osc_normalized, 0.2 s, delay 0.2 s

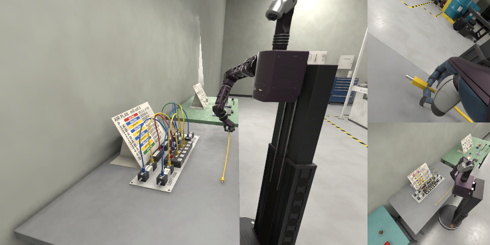R 113 -378 52, 0 -13 -99, -94 35 -5, 0, tips 14 30 90, 16 45 92, 6 38 53, -8 35 48, -18 35 43. Base. Camera 534 862 541, -7 -95 -31, -100 6 2

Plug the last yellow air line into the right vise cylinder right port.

[0.079, -0.007, 0.207, 0.122, -0.124, -0.141, 1.00, 0.012, 0.026, -0.026, 0.011, -0.020, -0.027, 0.000, 0.000, 0.000, 0.000, 0.000, 0.000, 0.000, 0.000, 0.000, 0.000, 0.000, 0.000]
